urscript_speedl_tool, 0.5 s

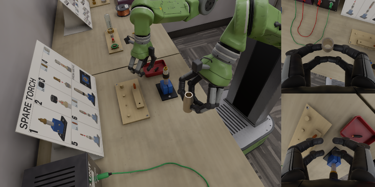R -61 561 612, -11 99 -7, 61 12 79, 20, tips 19 -18 131, 18 18 130, -18 17 130, -18 -18 131. L 88 445 330, -49 83 -27, -48 1 88, 20, tips 18 17 131, 18 -20 131, -18 -5 131, -18 5 131. Base. Camera 640, -9 75 65, 99 12 0

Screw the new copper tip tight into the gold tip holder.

speedl(in_tool([-0.016, -0.080, 0.027, -0.20, -0.12, -0.52]), a=5) # right
rq_move(214) # right
set_thumb([0.000, 0.000, 0.000]) # right
set_index([0.000, 0.000, 0.000]) # right
set_middle([0.000, 0.000, 0.000]) # right
set_ring([0.000, 0.000, 0.000]) # right
speedl(in_tool([0.000, 0.000, 0.000, 0.00, 0.00, 0.00]), a=5) # left
rq_move(244) # left
set_thumb([0.000, 0.000, 0.000]) # left
set_index([0.000, 0.000, 0.000]) # left
set_middle([0.000, 0.000, 0.000]) # left
set_ring([0.000, 0.000, 0.000]) # left
set_base([0.000, 0.000, 0.000])
